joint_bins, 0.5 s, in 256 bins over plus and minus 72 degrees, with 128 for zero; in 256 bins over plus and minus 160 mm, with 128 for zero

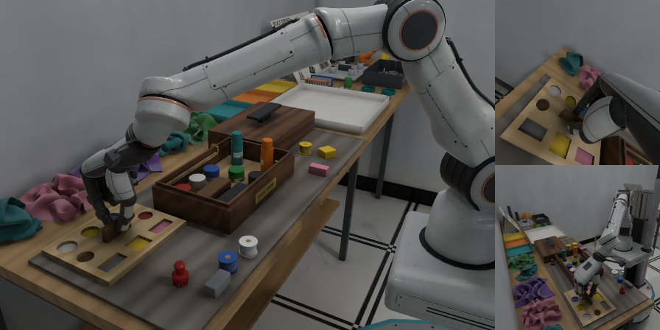R joints -34 30 82 -47 50 46, 697 356 52, 0 0 -100, 100 -8 0, 4, tips 22 48 176, 23 84 178, 8 62 105, -14 57 94, -30 56 85. Torso joints 355. Camera 150 904 536, 38 -81 -44, -90 -43 1

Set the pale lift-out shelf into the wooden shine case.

128 128 128 128 128 128 0 128 132 127 128 123 128 128 128 128 128 128 128 128 128 128 128
